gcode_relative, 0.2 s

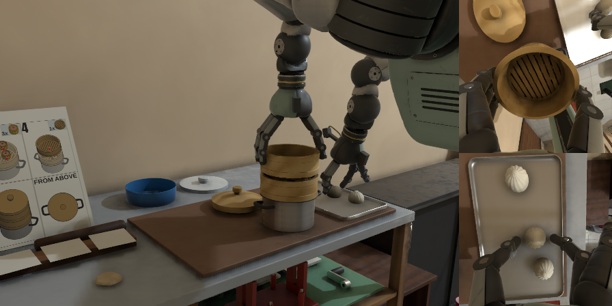R 524 -231 48, 34 -4 -94, 2 -100 5, 47, tips 0 -33 145, 23 103 129, 0 32 146, -23 100 131. L 470 -7 178, 0 -2 -100, -48 -87 2, 125, tips 0 74 145, 23 -66 147, 0 -69 146, -23 -65 147. Base. Camera -270 704 432, 78 -58 -24, -59 -81 1

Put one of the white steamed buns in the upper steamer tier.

T1 G91 G1 X-0.1 Y-0.6 Z-8.4 A0.0 B0.0 C0.0 S48.3
T2 G91 G1 X-0.5 Y-0.8 Z-5.0 A0.0 B0.0 C0.0 S110.3
